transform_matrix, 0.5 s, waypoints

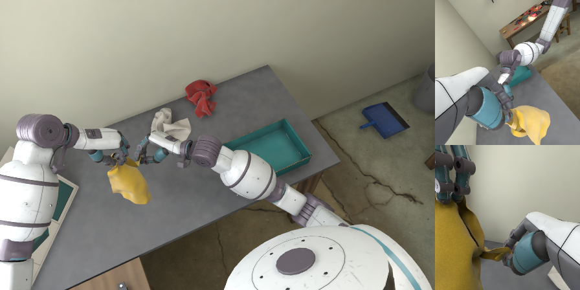R 774 96 945, 19 72 -67, 93 8 35, 0, tips 21 55 151, 31 69 155, 6 62 151. L 719 175 1094, 0 0 -100, 5 100 0, 0, tips 21 -54 151, 29 -71 154, 6 -68 153. Base. Camera 112 144 2007, 46 -24 -85, -51 -86 -4
right matrix: -0.304 0.934 0.187 0.774 0.692 0.082 0.717 0.096 0.654 0.347 -0.672 0.945; gripper: 0.000; thumb: 0.021 0.055 0.151; index: 0.031 0.069 0.155; middle: 0.006 0.062 0.151
left matrix: -0.999 0.053 0.002 0.719 0.053 0.999 0.000 0.175 -0.002 0.000 -1.000 1.094; gripper: 0.000; thumb: 0.021 -0.054 0.151; index: 0.029 -0.071 0.154; middle: 0.006 -0.068 0.153
base: 0.000 0.000 0.000

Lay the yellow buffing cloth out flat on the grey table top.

right matrix: -0.241 0.963 0.123 0.756 0.872 0.160 0.462 0.050 0.425 0.219 -0.878 0.977; thumb: 0.024 0.072 0.143; index: 0.029 0.052 0.147; middle: 0.006 0.061 0.150
left matrix: -1.000 0.024 0.002 0.719 0.024 1.000 0.000 0.180 -0.002 0.000 -1.000 1.081; thumb: 0.024 -0.071 0.144; index: 0.029 -0.057 0.148; middle: 0.007 -0.064 0.151
